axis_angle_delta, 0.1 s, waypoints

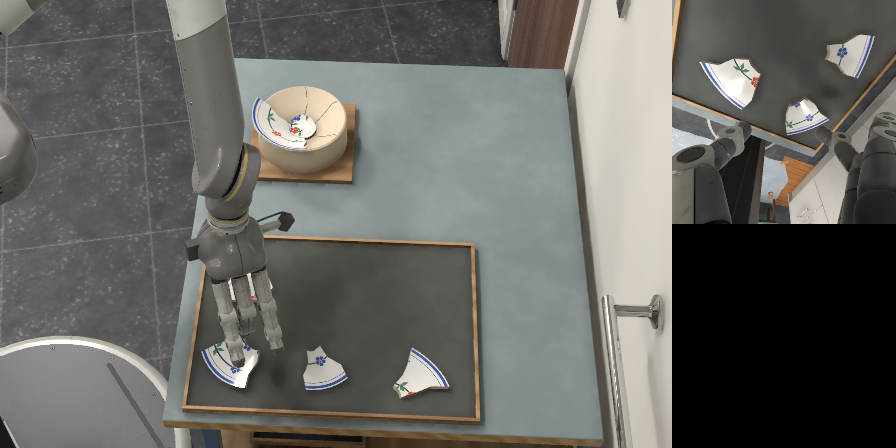R 336 -279 906, -9 -7 -99, -19 -98 9, 87, tips 0 -57 176, 30 119 162, 0 54 178, -30 116 165. Base. Camera -72 -1169 2359, 34 50 -79, 83 -56 0

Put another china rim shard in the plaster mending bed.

position: -3.9 -4.7 -3.8; rotation: -0.05 -0.77 0.64 4.3; gripper: 8.7; thumb: 0.0 0.1 0.0; index: 0.0 0.3 -0.3; middle: 0.0 0.0 0.0; ring: 0.0 0.6 -0.5
base: 0.0 0.0 0.0
